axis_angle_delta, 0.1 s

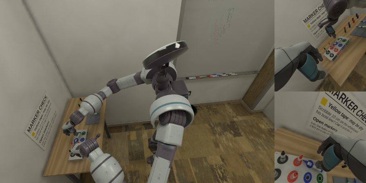R 767 -13 947, 0 0 -100, 97 -25 0, 30, tips 21 33 154, 34 83 155, 9 84 155. L 581 228 1045, 0 0 -100, -94 34 0, 40, tips 21 -28 153, 34 -88 154, 9 -88 154. Base. Camera 189 689 2056, -1 -72 -69, -100 6 -5

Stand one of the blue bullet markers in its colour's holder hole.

right position: -0.2 0.1 -1.4; gripper: 2.8; thumb: 0.0 0.2 0.0; index: 0.0 -0.2 0.0; middle: 0.0 -0.2 0.0
left position: 0.0 0.0 0.0; gripper: 4.0; thumb: 0.0 0.0 0.0; index: 0.0 0.1 0.0; middle: 0.0 0.1 0.0
base: 0.0 0.0 0.0
